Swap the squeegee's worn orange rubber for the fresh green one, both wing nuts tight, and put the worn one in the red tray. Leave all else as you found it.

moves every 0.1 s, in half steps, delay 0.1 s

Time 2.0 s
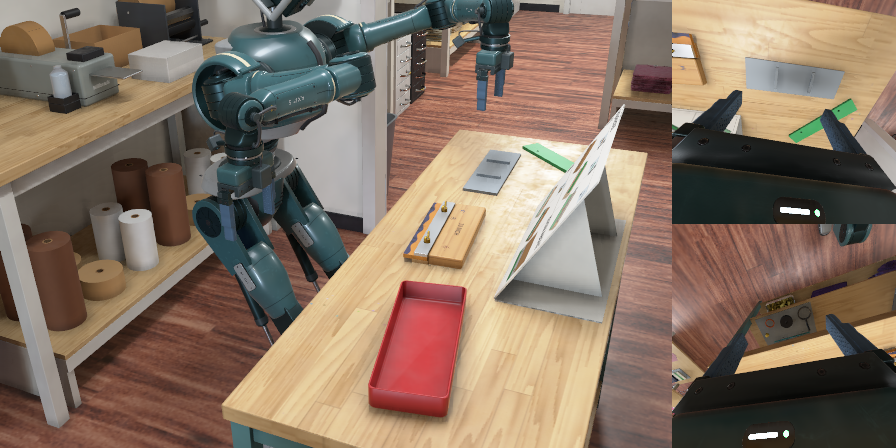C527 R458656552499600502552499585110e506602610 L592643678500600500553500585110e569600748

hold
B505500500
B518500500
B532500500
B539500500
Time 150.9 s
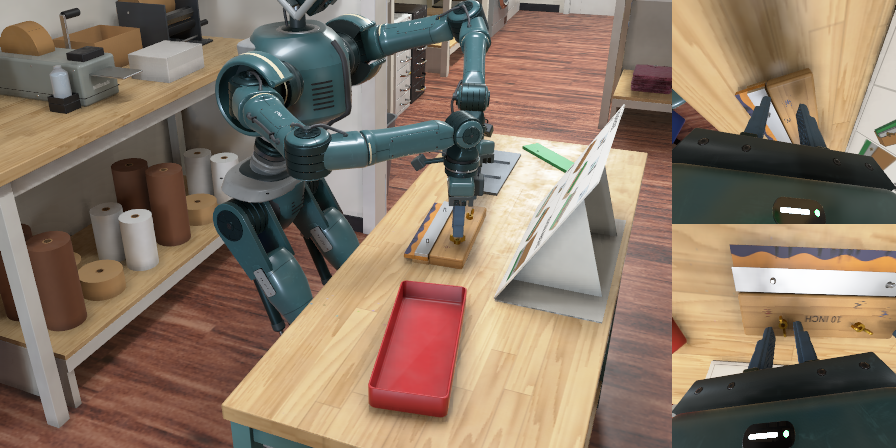C527 R559676579498600502513498599030e484624563 L566677619493597477555485418039e579598704

R479494497510510498500 L486494502494538492500
R472496497512510497511 L486494502494536492511
R471498496514510496500 L486494504494536492500
R473498495514512498512 L488494503494536492512
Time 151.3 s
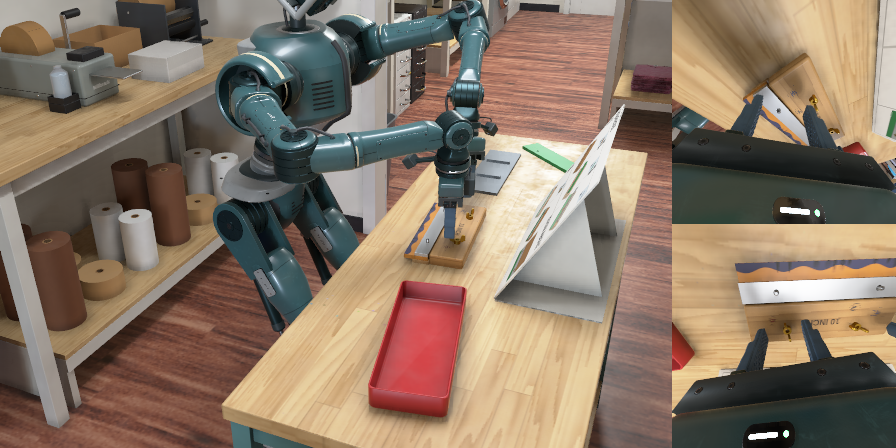C527 R554675579501599511520489597049e477625560 L562676620493597475528478407059e579598706

R473496495513512499500 L488494503495536494500
R473494495512510497511 L488494503494536492508
R473500495512510497500 L488500503494538492500
R472506497512510497510 L486506502494538492505
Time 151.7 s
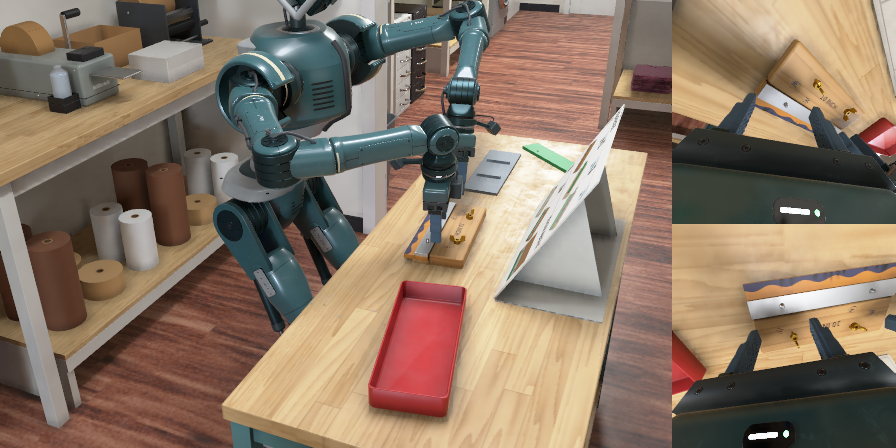C527 R548674577504598520528479594069e469626558 L559675621491596473500473404075e580599708

R474510497514510498500 L486510502494536492500
R474510497514510498507 L486510502494536492505
R477512498510510498500 L487510501494536492500
R482512499508508498500 L490512502495534494500
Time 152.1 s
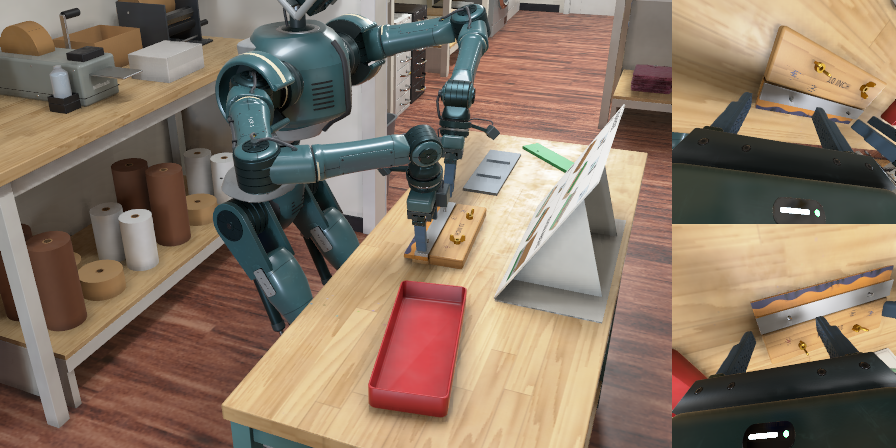C527 R541677577509595529535470589085e461628556 L555677622489595471468469410085e581602708

R492516502 L492518502497520497500
R500522504e497500499 L497524497499506498500
R503524507 L497528495
R503520505 L498524496500500500500
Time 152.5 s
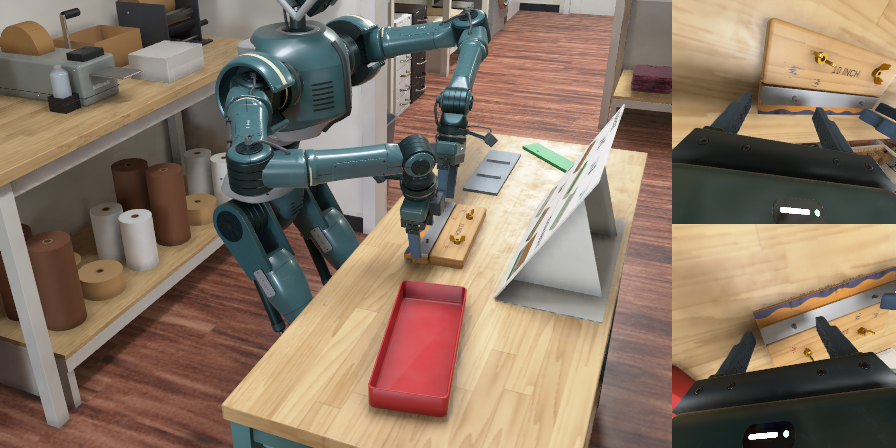C527 R541681577509595530536468588085e459629556 L554682622489595471462469413085e581605707

R500512504 L499514498
hold
hold
hold
R504502505 L497500493
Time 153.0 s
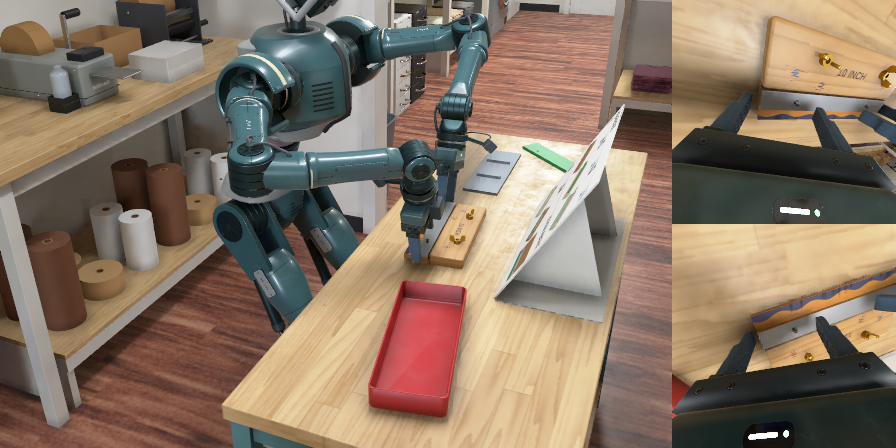C527 R541682578509595530536469588085e459629556 L554684621489595471462469413085e581606707

R506502508 L493500485
R504502509 L493500485
R503500507 L498500490
R503500507 L497500493
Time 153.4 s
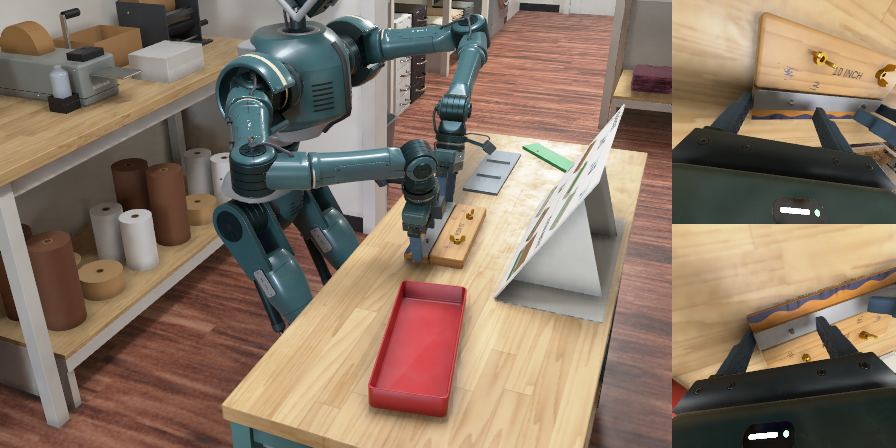C527 R542683579509595530536469588085e460629556 L553684619489595471463469413086e581606705

R502502508502500499500 L497500493
R502500510
hold
L497498493
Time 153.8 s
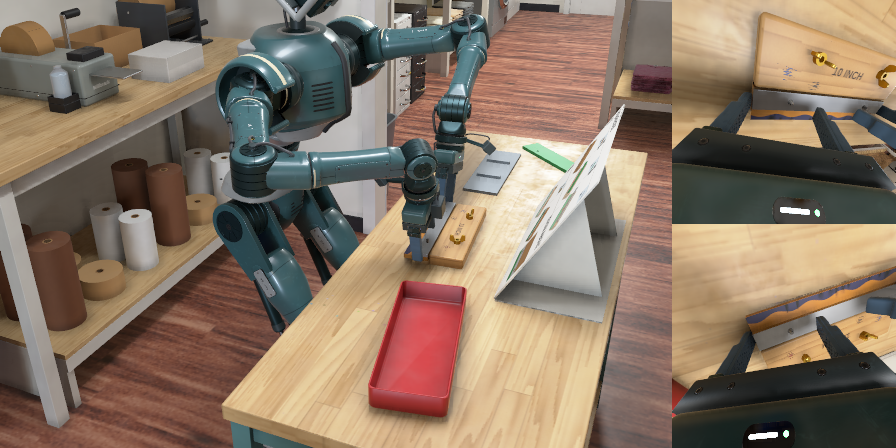C527 R542683579509595529536470588086e460629556 L553684619489596473462471412086e580606704

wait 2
R504500509 L496498491
L495498489
R505498511 L494496487
R505494511 L494494487
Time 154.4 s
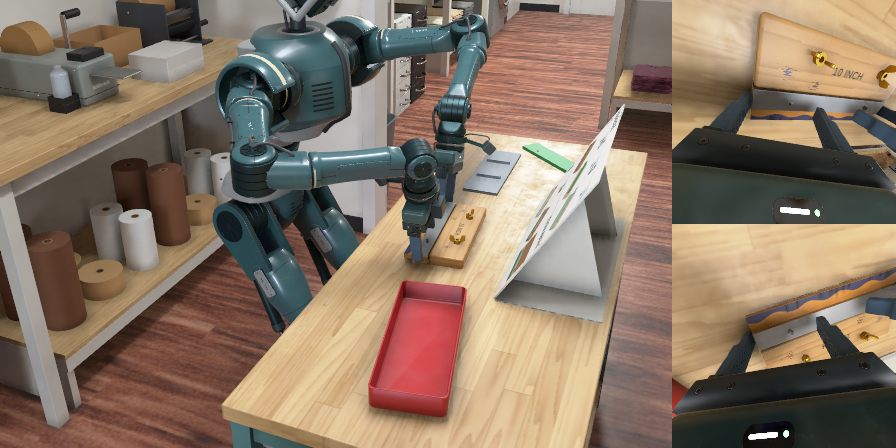C527 R542683579509595529537470588086e461629556 L553684619489596473462471412087e580606703

R505492511 L494490487
R505490511 L495486489
R505488511 L495484489
R504486514 L497484488
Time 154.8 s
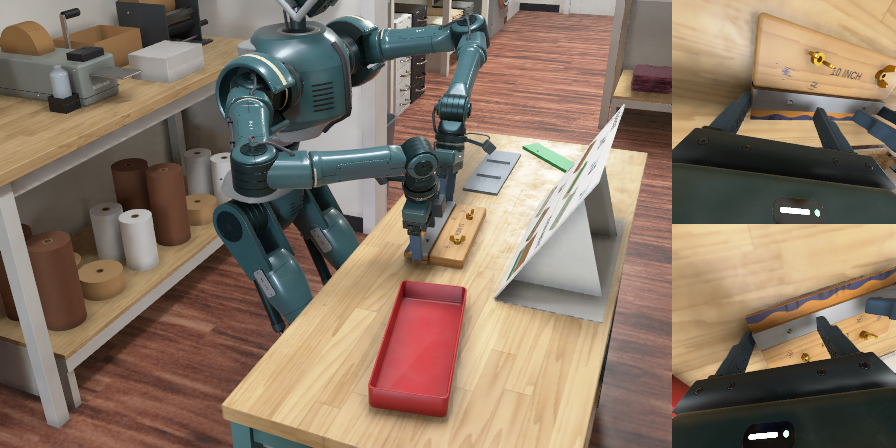C527 R542681579508595529537470588086e461629556 L553683619489596473463471412087e580606703

R504486514 L497484488
R504484514 L496484491
R506484513 L496484491
R506486513 L495484489
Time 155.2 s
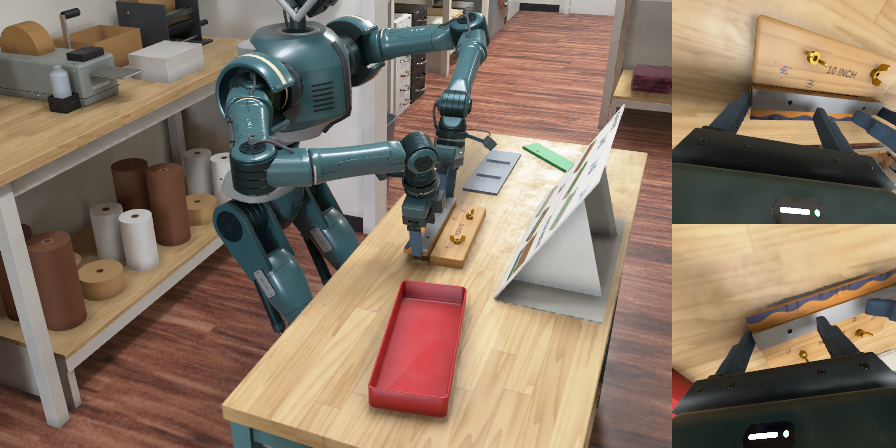C527 R542678579508595529537470588087e461628556 L553680619489596473462471412087e580605704

R506486513 L495482489
R506486513 L495482489
R504486514 L495482489
R503488512 L495484489
